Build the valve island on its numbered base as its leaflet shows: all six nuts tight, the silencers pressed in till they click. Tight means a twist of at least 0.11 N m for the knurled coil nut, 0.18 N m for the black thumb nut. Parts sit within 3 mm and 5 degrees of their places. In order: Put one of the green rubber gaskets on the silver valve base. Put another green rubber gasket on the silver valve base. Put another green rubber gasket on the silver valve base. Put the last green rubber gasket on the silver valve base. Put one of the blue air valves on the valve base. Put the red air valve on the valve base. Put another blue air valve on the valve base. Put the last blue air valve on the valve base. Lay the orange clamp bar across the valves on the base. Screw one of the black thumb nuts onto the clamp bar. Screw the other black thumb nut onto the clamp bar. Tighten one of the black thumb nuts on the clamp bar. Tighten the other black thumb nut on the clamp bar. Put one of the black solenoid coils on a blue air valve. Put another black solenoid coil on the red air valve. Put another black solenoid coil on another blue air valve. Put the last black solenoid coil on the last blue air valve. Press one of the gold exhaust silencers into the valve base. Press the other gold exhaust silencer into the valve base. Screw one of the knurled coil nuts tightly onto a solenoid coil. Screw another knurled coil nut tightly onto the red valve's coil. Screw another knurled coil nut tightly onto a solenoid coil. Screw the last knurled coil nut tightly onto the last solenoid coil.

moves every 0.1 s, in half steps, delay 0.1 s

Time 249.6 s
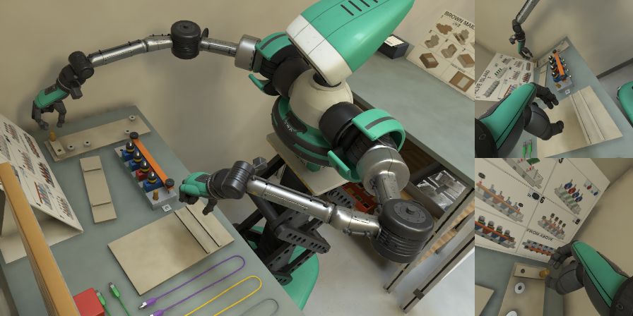C543 R391714493502600500404502471022t515528625i524565625m506566626r490540566l479539559e484655546 L509696414499600501573501431034t515477624i523429625m506429625r490460566l479461560e603640366

hold
hold
R500500500
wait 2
R500508500
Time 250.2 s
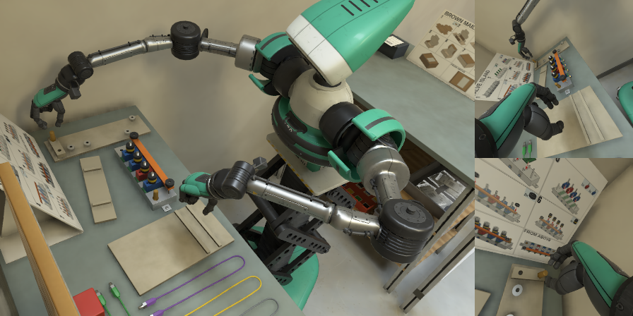C543 R391714492501600500404501472022t515528625i524565625m506566626r490540566l479539559e485655546 L509696414499600501573501431034t515477624i523429625m506429625r490460566l479461560e603640366

R500518500
R500530500e499504493
R500534500503500500500
R500528500
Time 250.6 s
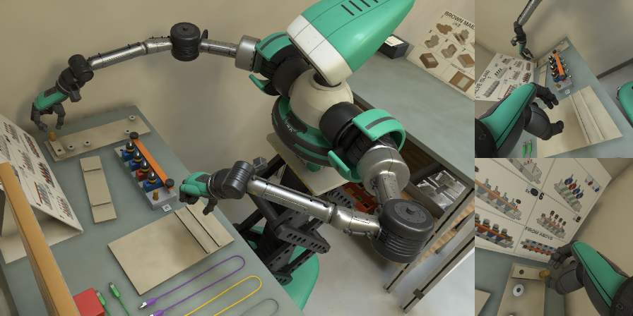C543 R391719492501600500404501471022t515528625i524565625m506566626r490540566l479539559e484656545 L509696414499600501573501431034t515477624i523429625m506429625r490460566l479461560e603640366

R501520499
R500508500
R500502500
hold
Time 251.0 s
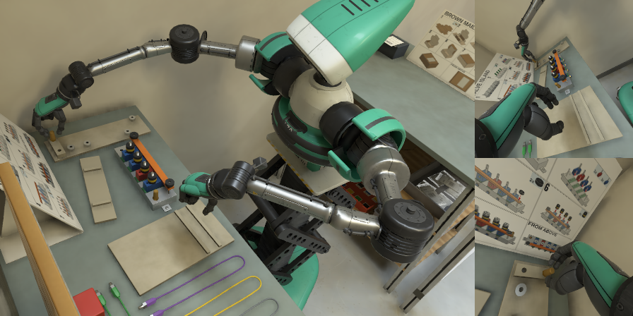C543 R391722492501600501404501472022t515528625i524565625m506566626r490540566l479539559e484657544 L509696414499600501573501431034t515477624i523429625m506429625r490460566l479461560e603640366

hold
Rt500506500i500495500m500494500
hold
Rt500506500i500495500m500494500
Rt500506500i500495500m500494500
